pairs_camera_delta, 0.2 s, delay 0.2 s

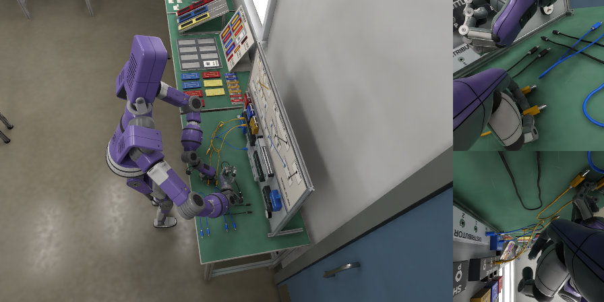R 40 80 1634, 40 -91 13, -49 -9 87, 6, tips 18 32 106, 18 62 107, 6 44 74, -10 41 66. L -104 181 1734, -3 69 73, -100 -4 0, 2, tips 18 -34 106, 18 -57 108, 7 -44 66, -10 -41 58. Base. Camera 1576, 8 -52 -85

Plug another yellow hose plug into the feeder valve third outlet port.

R: position x=+0 y=+0 z=+0 grip=+1 thumb thumb_x=+0 thumb_y=-1 thumb_z=+0 index index_x=+1 index_y=+1 index_z=+0 middle middle_x=+0 middle_y=+0 middle_z=+1 ring ring_x=+0 ring_y=+0 ring_z=+0 | L: position x=+0 y=-4 z=-7 rotation rx=+0.1 ry=+0.0 rz=+0.0 grip=-2 thumb thumb_x=+0 thumb_y=-2 thumb_z=-1 index index_x=+1 index_y=+4 index_z=-2 middle middle_x=+0 middle_y=+0 middle_z=+2 ring ring_x=+0 ring_y=-1 ring_z=+2 | base forward=+0 left=+0 turn_left=+0.0
